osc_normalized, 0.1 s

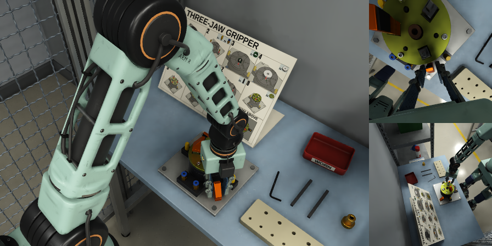R 408 -46 47, 0 0 -100, 80 -59 0, 32. Base. Camera -28 -317 867, 50 45 -74, 67 -74 1

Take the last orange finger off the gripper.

[0.006, -0.005, 0.115, 0.000, 0.000, 0.000, 0.54, 0.000, 0.000, 0.000]
